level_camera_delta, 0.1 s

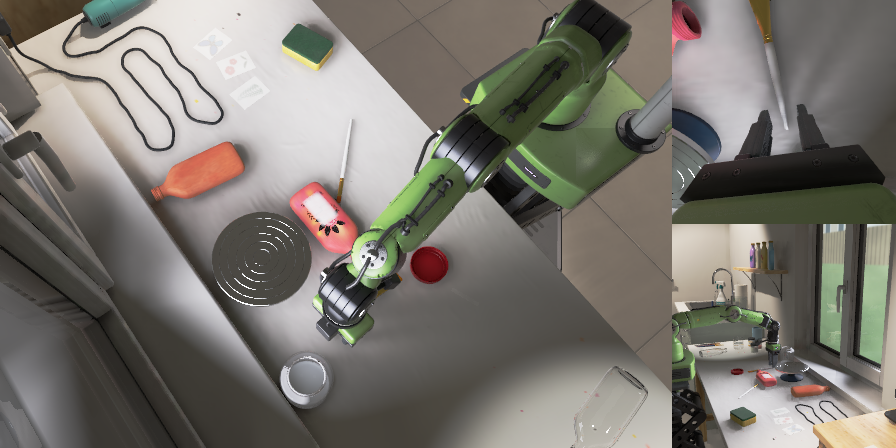R 56 1068 246, 0 100 1, 69 0 -73, 37. Camera 1844, 4 92 38, 100 -5 0

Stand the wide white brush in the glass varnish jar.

R500513500499501500498
